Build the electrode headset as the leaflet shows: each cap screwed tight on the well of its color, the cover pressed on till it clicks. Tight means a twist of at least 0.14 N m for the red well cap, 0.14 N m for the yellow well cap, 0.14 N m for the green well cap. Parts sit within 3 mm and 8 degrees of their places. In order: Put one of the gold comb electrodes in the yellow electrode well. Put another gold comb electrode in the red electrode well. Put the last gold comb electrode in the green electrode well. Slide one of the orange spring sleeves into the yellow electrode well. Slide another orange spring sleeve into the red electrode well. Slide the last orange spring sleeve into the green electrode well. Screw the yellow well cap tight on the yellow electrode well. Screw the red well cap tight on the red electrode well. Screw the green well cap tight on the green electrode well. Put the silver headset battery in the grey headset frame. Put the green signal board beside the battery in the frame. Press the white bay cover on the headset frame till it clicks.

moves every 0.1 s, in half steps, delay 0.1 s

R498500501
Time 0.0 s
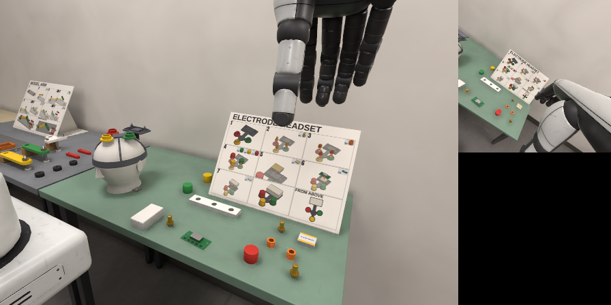C521 R519516329500600501545500589136t521485675i530648677m506649678r482650673l460647646e408439316

Ri499500500m500498500
Ri497500500m500473498r500485502l500497502
R500498500i494500500m501437479r501441491l502469509
Ri493500499m502423446r502416458l509424494
Rm503445439r503429424l511414454
Rm502477457r501468434l507445436
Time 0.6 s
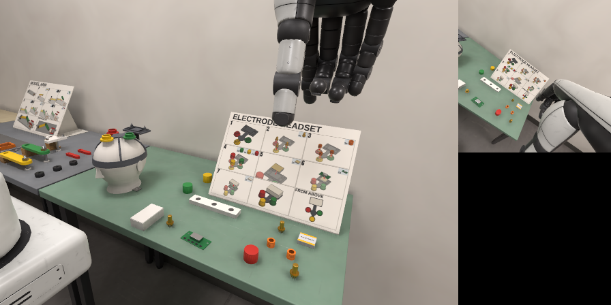C521 R519516329500600500545500589110t521484675i524647677m507585654r483589661l464609655e408439316

Rr501494465l501486451
Rm500498491l499502478
Ri499501500m500500493r501500498l501501492
R501510508t500506501i500496500l501500495
R508524518500504500500t500511501i500490500l501500498
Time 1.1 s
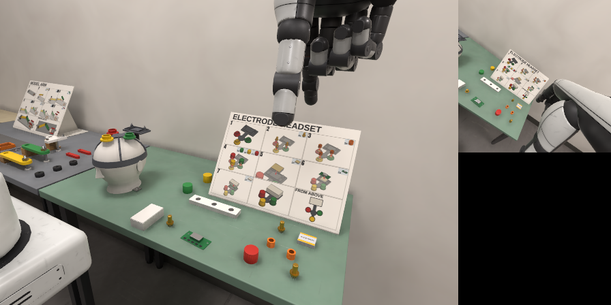C521 R519516329500600500545500589097t521484675i521644678m509562606r486556595l469555586e408439316

R514550526500506500500t500513501i500488500
R519576531500508500500t500513500i500489500
R519592533499510498500t500512500i500488500
R519594531501512497500t500513500i500488500
R519596533501514497500t500513500i500489500
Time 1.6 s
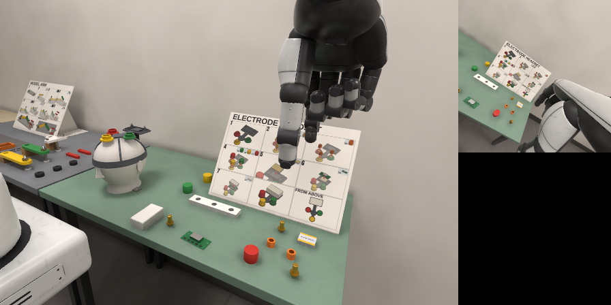C521 R524535337499600500552501586067t522505676i522624678m509562605r486557594l470555585e413439316

R521598537501514497500t500512500i500488500
R519598537500514496500t500511500i500488500
R516602535500514496500t500510500i500488500
R517604532500514496500t500510500i500488500
R518604529500514496500t500509500i500488500
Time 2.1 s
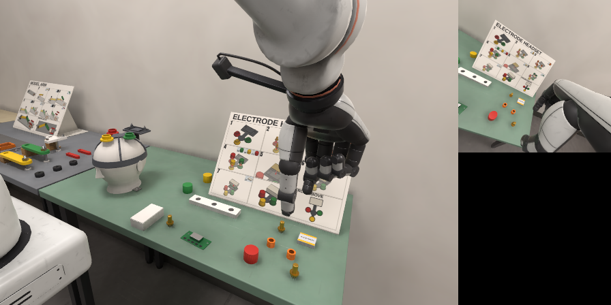C521 R530562346498600500562501578040t522523677i522606678m509562605r486557594l470555585e425442317

R519604527500512496500t500510500i500488500
R517600523500512496500t500510500i500494500
R515598519501512497500t500511500i500495500
R513596518501510497500t500502500i500495499r500501499l501500499
R510580513500508496500t501511497i502485496m500500497r500501497l501501497
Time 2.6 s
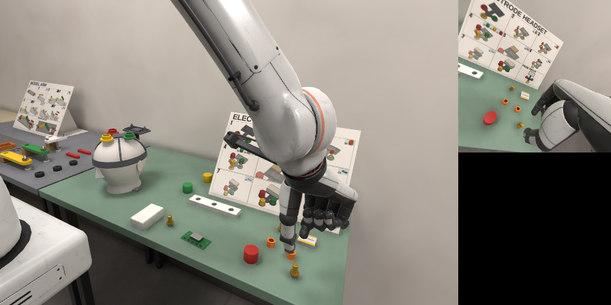C521 R535591353498600500571501571018t522538677i522593678m509562605r486557594l470555585e444449320

R503558507500506496500t499503500i499500500m500500501r500501500l501500500
R499530503t500507499i500496499m500500499r500500499l500500499
R497508499t501511497i501492497m500500496r500501496l500500497
R499498498t500499500i499502500m500500501r500500501l500500501
Rt499495502i498508502
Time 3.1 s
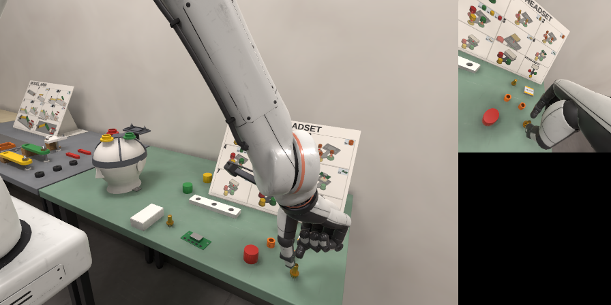C521 R536602354499600500573500568005t522546675i523583676m509562603r486557592l470556583e454455322

Ri498511503m500500503r500500503
Rm500500501r500500501
R498498501
R498496501
hold
hold
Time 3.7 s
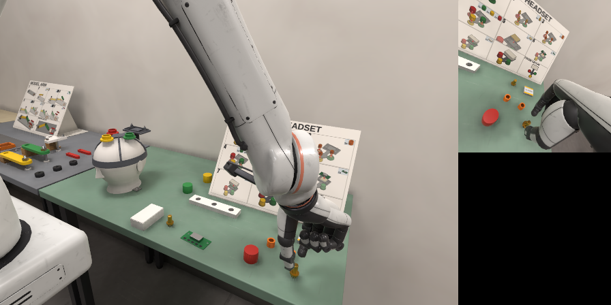C521 R536602354500600500573500568014t521541677i522591678m509562606r486557594l470556585e453455322

R498500501
R500510500
R501518497
R499522498
R498520501t500505500i500498500
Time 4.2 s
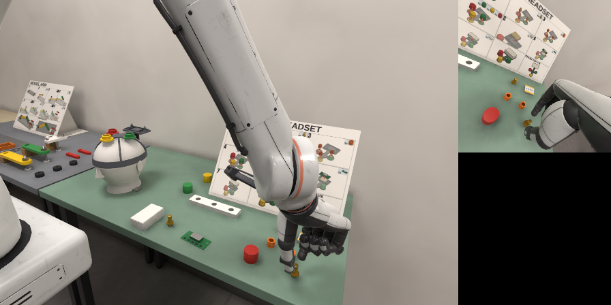C521 R536605354499600500573500568014t521541677i522591678m509562606r486557594l470556585e455456322

R498514501t500507499i500496500
R499506498t500507499i500496500
Rt500505500i500496500
Ri500496500
Rt500503500i500495500
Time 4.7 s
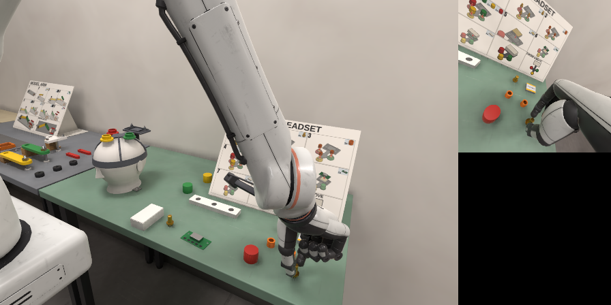C521 R536607354500600501573500568003t521549677i522586678m509562606r486557594l470556585e458458322

Rt500504500i500495500
Rt500505500i500495500
Rt500501500i500497500
Rt501503499i501496499m500500499r500500499l500500499
Rt501506497i501493497m500500495r500500496l501500496
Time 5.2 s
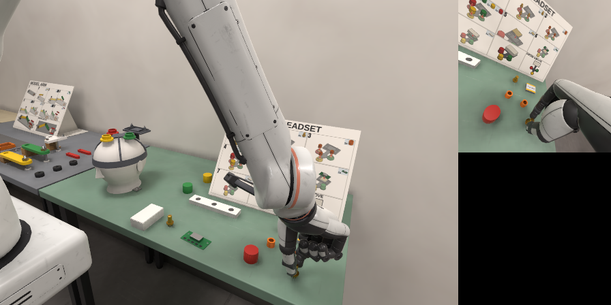C521 R536607354500600501573500568000t521552677i522582679m509562606r486557594l470556585e457458322

R498494501t501507497
R498474501t501509498i501492498m500500495r500500496l501501496
R495450504i501493498m500500495r500500496l501501496
R485426516r500500496
R471414528501500502500m500500496r500501496l500501497
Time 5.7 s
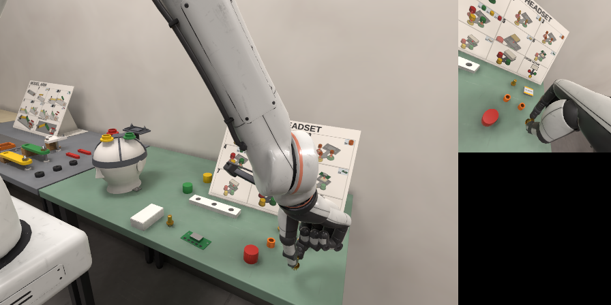C521 R536602354500600501573500568000t521552677i523581678m509562599r486557589l470556579e454455322

R457416541503500503500m500500496r500501496l500501497
R447422553
R440432556502500504500m500500496r499501496l500501497
R434438558m500500496l500501497
R429446565502498505500
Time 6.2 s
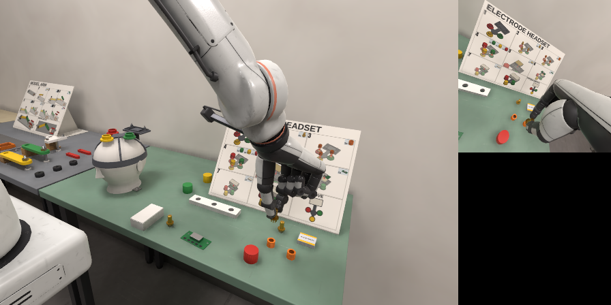C521 R524580366499600502573499568000t521553677i523581678m509562594r486558583l470558575e432444323

R428454568m500501497r500502498l500501498
R423456568502500505500
R423456563504500505500
R421458562
R418462561504498505500
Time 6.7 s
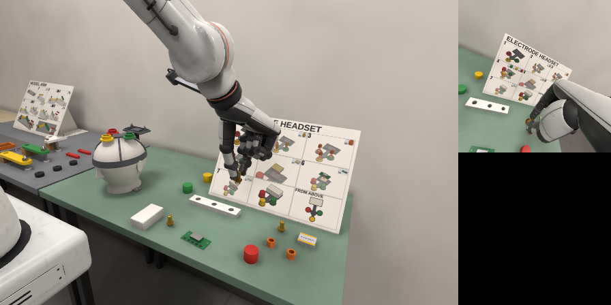C521 R502566386497600504573499568000t521553677i523581678m509564589r486560580l469559572e411439321

R416466562
R415468560502500505500
R414470557502500505500
R415472554504500505500
R413476555
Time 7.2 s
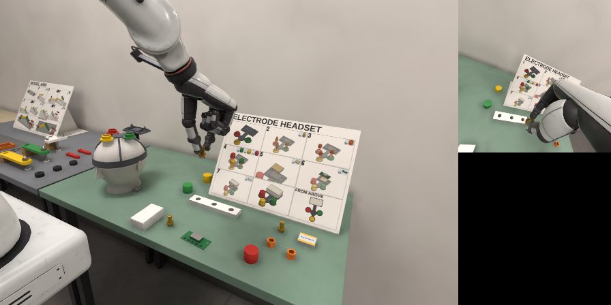C521 R479557402495600507573499568000t521553677i523581678m509564589r486560580l469559572e398439313

R408480559502498505500
R407480560502498505500
R407478556504500505500
R405480552504500505500
R402486549503498507500
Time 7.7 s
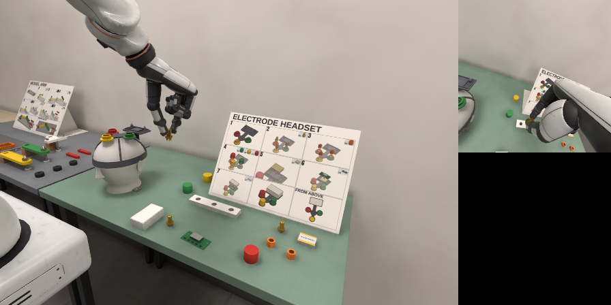C521 R454551417494599509574498568000t521553677i523581678m509564589r486560580l469559572e396440304

R403488548503498507500
R404490546
R403494547502498505500
R401498547502498505500
R396506543
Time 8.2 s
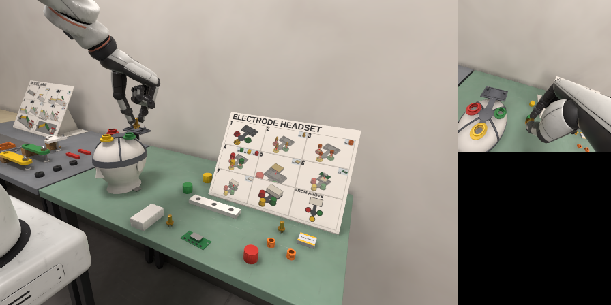C521 R428548430491599512573498568000t521553677i523581678m509564589r486560580l469559572e401440304

R396512536502500505500
R404522531
R419528526502498505500
R452536515
R483536506
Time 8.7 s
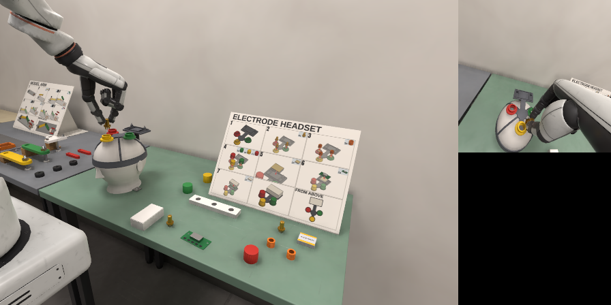C521 R403553440490599514573498568000t521553677i523581678m509564589r486560580l469559572e403439316

R500524500
hold
hold
hold
hold
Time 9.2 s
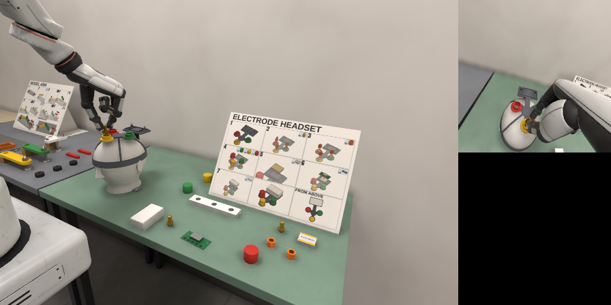C521 R402557440488598514573499568000t521553677i523581678m509564589r486560580l469559572e403439320

hold
R503500497
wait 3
R504502498
R503506497502500499500
R503508497
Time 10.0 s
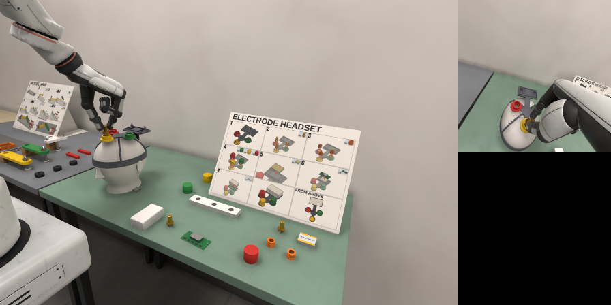C521 R402558440488598514573499568000t521553677i523581678m509564589r486560580l469559572e403439319

R502506499502500499500
R500506500
R500504500
R502502499
R503502497
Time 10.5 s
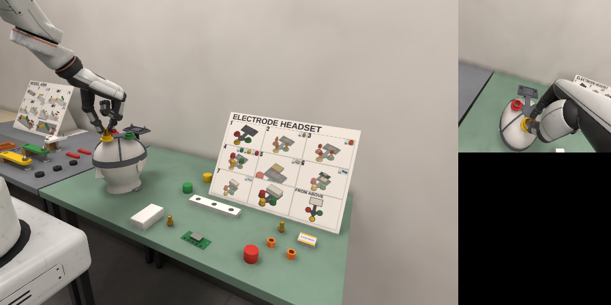C521 R402560440489598514573498568000t521553677i523581678m509564589r486560580l469559572e402439321

R503502497497500499500
R502500499493500494500
R499500503489500490500
R495500504484500485500
R494502505485500487500
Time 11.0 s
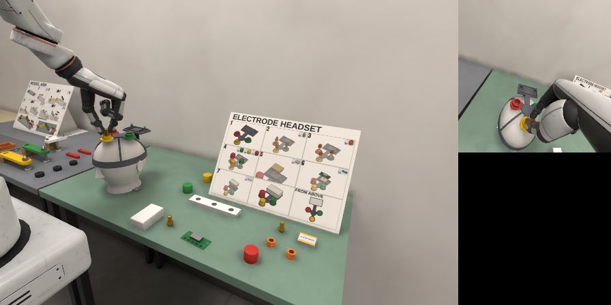C521 R403560440493599510573499568000t521553677i523581678m509564589r486560580l469559572e402439323

R495502504489500490500
R498504501
R500504500499500498500
R500502500
hold
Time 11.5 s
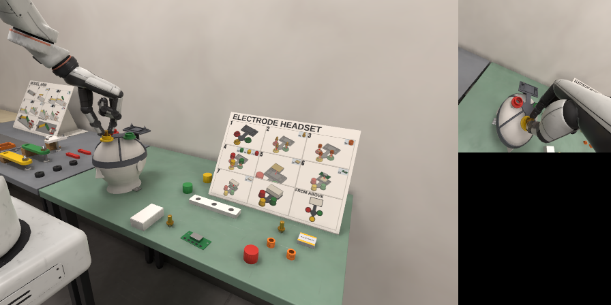C521 R402561440501600501573498568000t521553677i523581678m509564589r486560580l469559572e400440330

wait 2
R501498497t501504499i501496499
R501496497t501500500i500499500
Rt500499500i500501500
Rt500498500i500502500
Rt500498500i500502500
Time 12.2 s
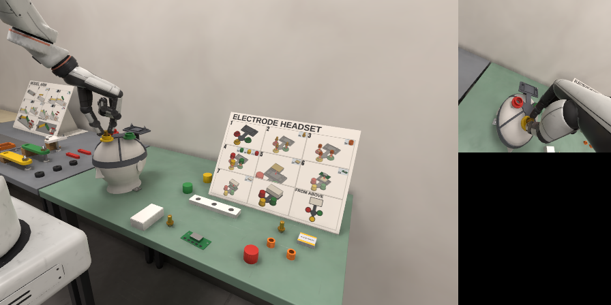C521 R402561440501600502573498568000t521551677i523582678m509564589r486560580l469559572e400440330

Rt500497500i499503500
Rt500494500i499506500m500499506r500500504l501498505
Ri499505500r500498505l500498504
Rm499499511r500496506l501497508
Rr500498507l500499504
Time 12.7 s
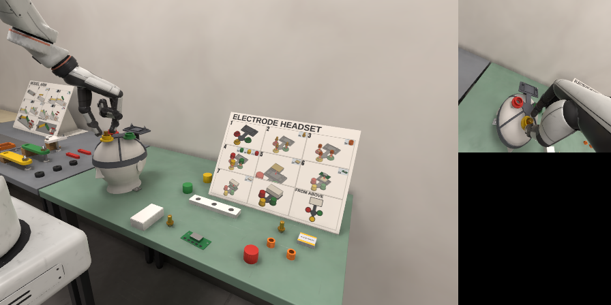C521 R402561440501600502573498568009t521545677i522588678m509562595r486559584l469557576e400440330

R504488498m500501506r500499506
R505466498m500500503r500501505l501500502
R518448492t500497500i499503500m500500503r500500503l501500502
R543440483500498500500m500500503r500500503l501500502
R569446473m500500503l500500503
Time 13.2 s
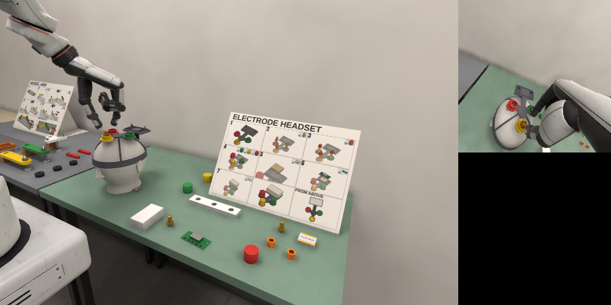C521 R404553440501600502573498568012t521543677i522590678m509562603r486557592l470556581e401439325

R586460467498498501500
R595474463498496501500
R596488461l501499501
R596496461501498497500
R601502461501498497500
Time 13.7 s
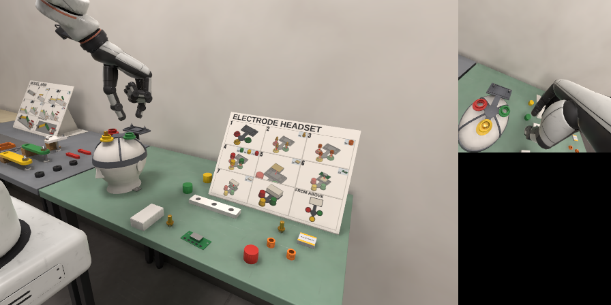C521 R428546430499600501571500571014t521542677i521592679m509562606r486557594l470556584e403439310

R603506460499498498500
R603510460499498498500
R604514459500498496500
R601520461500498496500
R602524463499498498500
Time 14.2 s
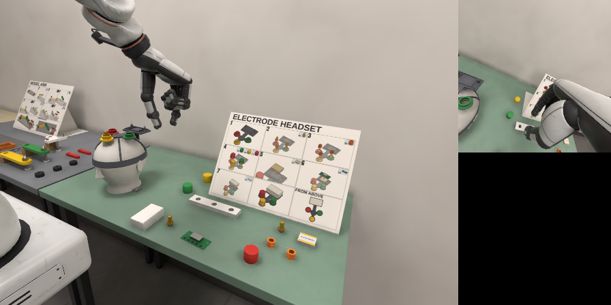C521 R457548420500600501568499573014t521542677i521592679m509562606r486557594l470555584e398440307

R601524465499498498500
R603522466501496497500
R598522464
R596526461498498496500
R594532464498498496500
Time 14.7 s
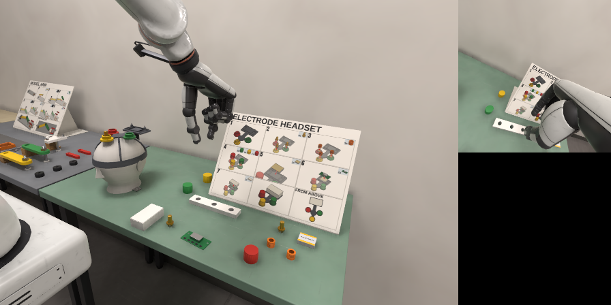C521 R484555411499600501566500575014t521542677i521592679m509562606r486557594l470555584e402439317

R595538468499498498500
R595542472499498498500
R592544471501496497500
R588550467
R585556466501498497500
